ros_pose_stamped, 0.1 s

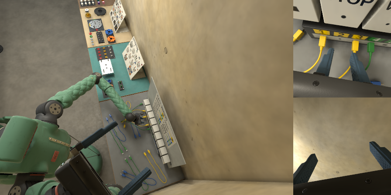R 633 -120 2121, 77 64 0, 59 -72 -36, 110. L 752 343 938, 58 12 -80, 20 -98 0, 35. Base. Camera 636 -172 2463, 9 45 -89, 100 -1 10
right_pose: {position: {x: 0.6329, y: -0.1202, z: 2.1215}, orientation: {x: -0.698, y: -0.113, z: -0.610, w: 0.358}}
right_gripper: {position: 0.1100}
left_pose: {position: {x: 0.7524, y: 0.3426, z: 0.9381}, orientation: {x: -0.945, y: -0.096, z: -0.311, w: 0.033}}
left_gripper: {position: 0.0347}
base: {forward: 0.0000, left: 0.0000, turn_left: 0.000}

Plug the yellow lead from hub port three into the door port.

right_pose: {position: {x: 0.6335, y: -0.1205, z: 2.1213}, orientation: {x: -0.698, y: -0.113, z: -0.610, w: 0.358}}
left_pose: {position: {x: 0.7333, y: 0.3971, z: 0.9366}, orientation: {x: -0.941, y: -0.067, z: -0.332, w: 0.026}}
base: {forward: -0.0001, left: 0.0000, turn_left: 0.000}
